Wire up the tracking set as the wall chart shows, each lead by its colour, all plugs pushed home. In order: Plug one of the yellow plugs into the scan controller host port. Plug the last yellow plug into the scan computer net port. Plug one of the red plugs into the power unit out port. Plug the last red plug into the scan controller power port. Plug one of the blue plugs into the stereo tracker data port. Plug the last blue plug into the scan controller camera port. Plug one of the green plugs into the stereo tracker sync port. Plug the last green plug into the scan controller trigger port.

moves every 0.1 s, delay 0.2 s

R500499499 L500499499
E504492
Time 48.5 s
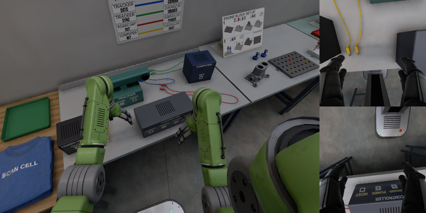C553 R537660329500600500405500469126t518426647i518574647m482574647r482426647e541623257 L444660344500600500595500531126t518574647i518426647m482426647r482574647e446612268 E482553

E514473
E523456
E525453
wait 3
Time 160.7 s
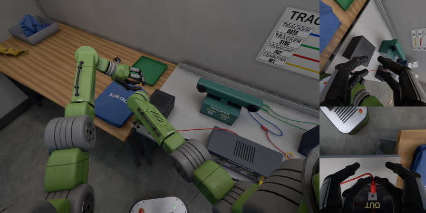C555 R479688348504600506413500548059t518463647i518538647m482508643r482492643e521613281 L475634378569570518571430504020t518518646i518482647m482482647r482518647e441590290 E494555

hold
R502501500
hold
hold
hold
hold
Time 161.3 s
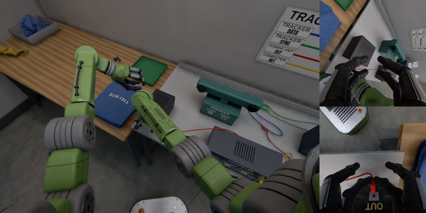C555 R481689350503600505413500549059t518463647i518538647m482508643r482492643e522613283 L475634378569570518571430504020t518518646i518482647m482482647r482518647e441590289 E494555

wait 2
R502499500
R503499502
R503499504501499500500
R502499504
R502499503
R503499502
R503499503
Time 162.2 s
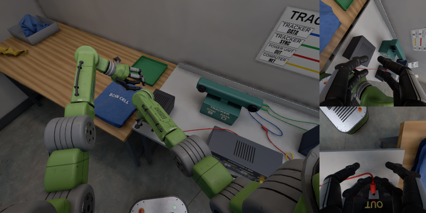C555 R482689352503600506412499548059t518463647i518538647m482508643r482492643e522613284 L475634378569570518571430504020t518518646i518482647m482482647r482518647e441590289 E494555

R503499503
R503499503
hold
hold
R503498504
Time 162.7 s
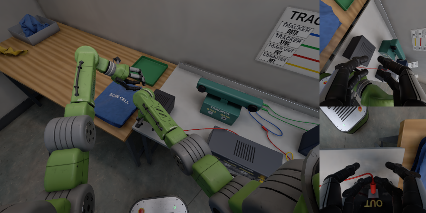C555 R483690353503600506412500548059t518463647i518538647m482508643r482492643e522613285 L475634378569570518571430504020t518518646i518482647m482482647r482518647e441590290 E494555

R504497506
R505497507
R506497508
R507497509
R507497510
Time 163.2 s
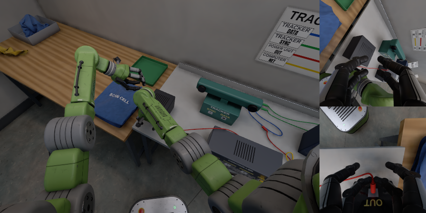C555 R484690354503600505412500548059t518463647i518538647m482507642r482494642e522613286 L475633378569570518571430504020t518518646i518482647m482482647r482518647e442590290 E494555

hold
R505497507
hold
hold
hold
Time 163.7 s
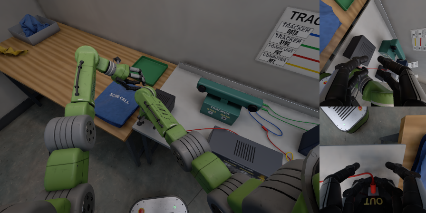C555 R485690356503600505412500548059t518463647i518538647m482507642r482494642e522612287 L475634378569570518571430504020t518518646i518482647m482482647r482518647e442590291 E494555

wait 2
Rm500511501r500489501
Rm500508499r500492499
Rm500508499r500492499
Rm500508498r500492498
Rm500510501r500490501
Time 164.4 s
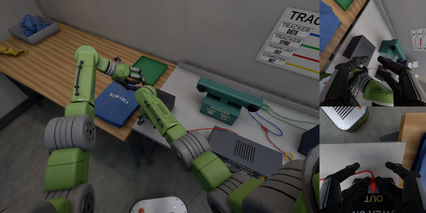C555 R485689357503600506412500548059t518463647i518538647m482515641r482486641e522612287 L475634378569570518571430504020t518518646i518482647m482482647r482518647e441590290 E494555

Rm500506504r500493504
Rm500500504r500499504
Rm500498503r500502503
Rm500499502r500501502
hold
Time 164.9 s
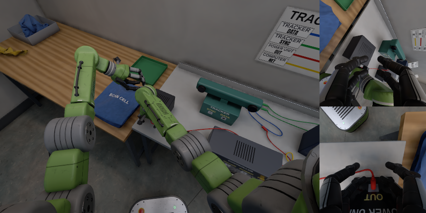C555 R485689357503600506412499548059t518463647i518538647m482521645r482479645e522612287 L475633378569570518571430504020t518518646i518482647m482482647r482518647e441590290 E494555

Rm500500501
hold
R500497497 L501499498501501501500
R498485491 L502499495507507504500
R499472486501498502500 L503499493515515507500
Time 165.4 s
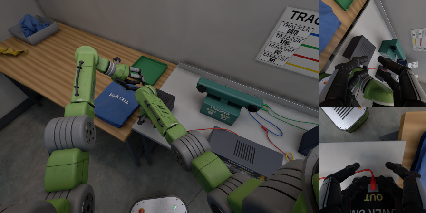C555 R485689356503600506412499548059t518463647i518538647m482521647r482478646e522612287 L475634378569571518571430503020t518518646i518482647m482482647r482518647e441590289 E494555

R508459488502493508500 L505499492521522510500
R520452494503488512500 L506499491524526513500
R530450501505485515500 L507499491525528514500
R536453505506484517500 L506499492525529514500
R541459508507483518500 L505500493524529514500
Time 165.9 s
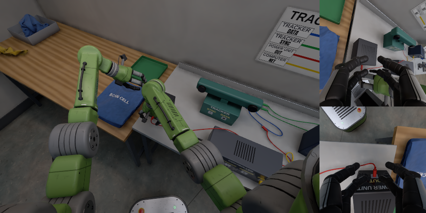C555 R490669354487599511408484535059t518463647i518538647m482521647r482478646e532611277 L476634375562576519574451453020t518518646i518482647m482482647r482518647e444594286 E494555

R544464510509483518500 L504500494523529514500
R547468511511483517500 L504500494522530514500
R549471511512484517500 L504499493522531514500
R550471511513485517500 L503499493521532515500
R549470510513486516500 L503499493520532515500
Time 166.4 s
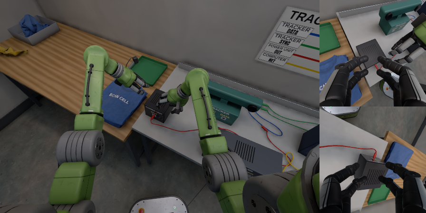C555 R512650359453587518412452502059t518463647i518538647m482521647r482478646e545611272 L478634372553582522543496410020t518518646i518482647m482482647r482518647e447599283 E494555

R548467510513487515500 L504499494519532515500
R544466510513489513500 L503500494518532515500
R537470508510492510500 L504500494518533515500
R528475506507495507500 L503499494517533515500
R515485502504497504500 L503499493516534515500
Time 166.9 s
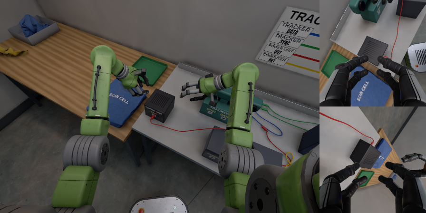C555 R534634364430567523429435473059t518463647i518538647m482521647r482478646e556607277 L479634369543587523484533407020t518518646i518482647m482482647r482518647e449603281 E494555

L502499493516534516500
L502500493515534516500
L502500493514534516500
R499499499 L502499494513535516500
L503500494512535516500
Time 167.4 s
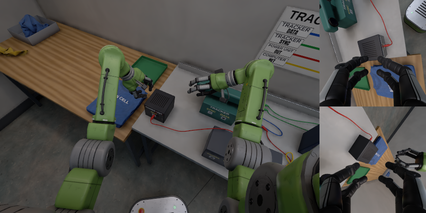C555 R538630365427564523432434469059t518463647i518538647m482521647r482478646e558605279 L481634367532591525426541446020t518518646i518482647m482482647r482518647e452607280 E494555

L503499495511535516500
L503499494510535517500
L503499494509535517500
L503500493509536516500
L502500493508536516500
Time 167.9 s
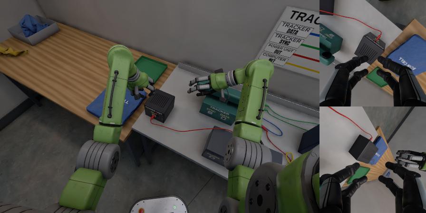C555 R538630365427564523432434469059t518463647i518538647m482521647r482478646e558605279 L482634364521594526402519509020t518518646i518482647m482482647r482518647e456609279 E494555

L503500493507536517500
L503499494506536517500
L503499494505536517500
L503499494505536517500
L503500493504536518500
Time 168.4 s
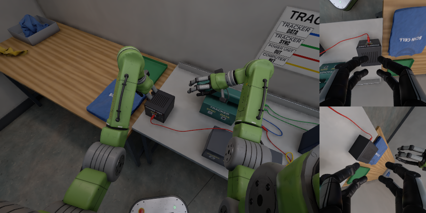C555 R538630365427564523432434469059t518463647i518538647m482521647r482478646e558605279 L483635362510596528427489567020t518518646i518482647m482482647r482518647e459612279 E494555

L503500492503536518500
L503500492502536518500
L503500493501536517500
L504500493500536517500
L504499492499536518500
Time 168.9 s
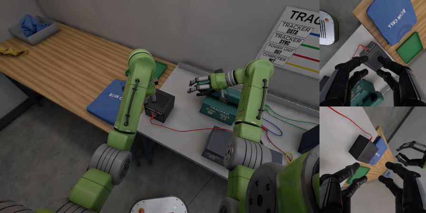C555 R538630365427564523432434469059t518463647i518538647m482521647r482478646e558605279 L485635359499596530488470595020t518518646i518482647m482482647r482518647e463614278 E494555

L504500491498535518500
L503500492498531515500
L502500493498524512500
L501499495499513507500
hold
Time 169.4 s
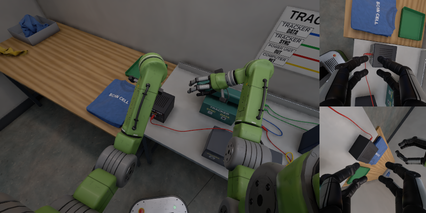C555 R538630365427564523432434469059t518463647i518538647m482521647r482478646e558605279 L487635355489595531548478585020t518518646i518482647m482482647r482518647e466616276 E494555

L499499499500501500500
hold
hold
hold
hold
R498499498
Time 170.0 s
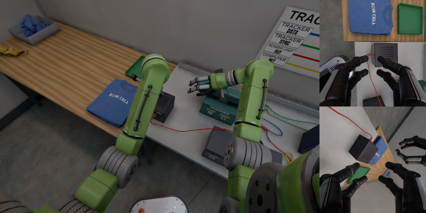C555 R538630365427564523432434469059t518463647i518538647m482521647r482478646e558605279 L487635355488594531552480583020t518518646i518482647m482482647r482518647e467616276 E494555

L498499498
hold
R498499499
hold
hold
B501498498
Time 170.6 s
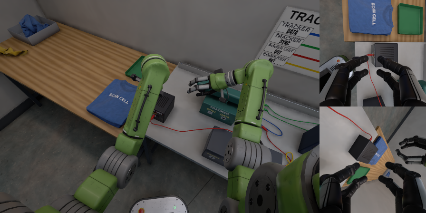C555 R537630365427564523432434469059t518463647i518538647m482521647r482478646e558605279 L487635355488594531552480583020t518518646i518482647m482482647r482518647e467616276 E494555

B504492491
B507483480
L502500500 B511473469
B514464459
B518455451
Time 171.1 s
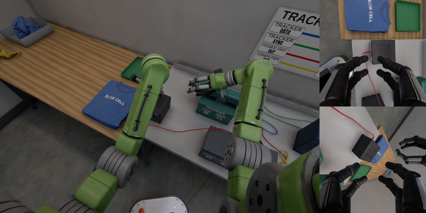C555 R538630366427565523432434469059t518463647i518538647m482521647r482478646e561605281 L488635356489594531552479583020t518518646i518482647m482482647r482518647e469617277 E494555

B520449443
B522444437
B522440433
B523438431
B523437430
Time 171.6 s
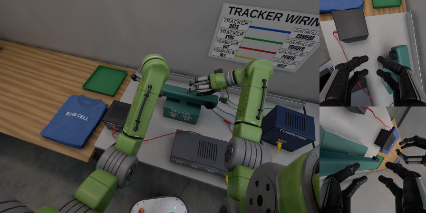C555 R537631365427564523432434469059t518463647i518538647m482521647r482478646e558605278 L487635355488595530552480583020t518518646i518482647m482482647r482518647e467616275 E494555

B523438431
B522440434
B520445438
B518451444
B516458453
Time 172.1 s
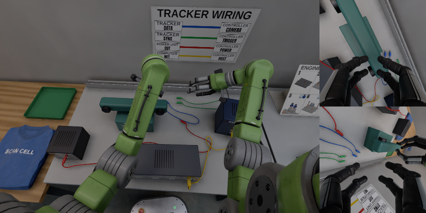C555 R537631365427564523432433469059t518463647i518538647m482521647r482478646e557605278 L487635354488594530552480583020t518518646i518482647m482482647r482518647e466616275 E494555

B514466462
B511475472
R496498498 B507485482
hold
hold
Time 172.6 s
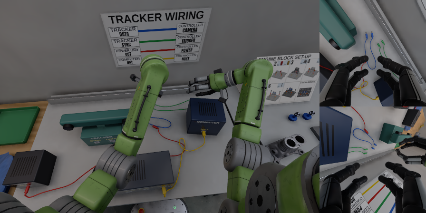C555 R536630365426564523432433469059t518463647i518538647m482521647r482478646e556605278 L486635354488594530552480583020t518518646i518482647m482482647r482518647e464617275 E494555

hold
hold
hold
hold
L502500500
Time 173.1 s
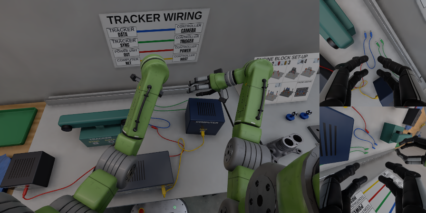C555 R538630366427564523432434469059t518463647i518538647m482521647r482478646e559605280 L487635355488594531552479583020t518518646i518482647m482482647r482518647e468617277 E494555

hold
hold
hold
L499515498498500500500
L501532499496500499500
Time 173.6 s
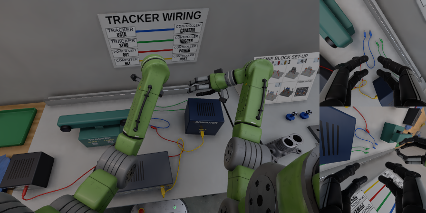C555 R537630365427564523432434469059t518463647i518538647m482521647r482478646e558605279 L487635355488594531552480583020t518518646i518482647m482482647r482518647e466617276 E494555

L501547500493500499500
L501553501491501499500
L501557501490501499500
L501557500490501498500
L501557499491500498500
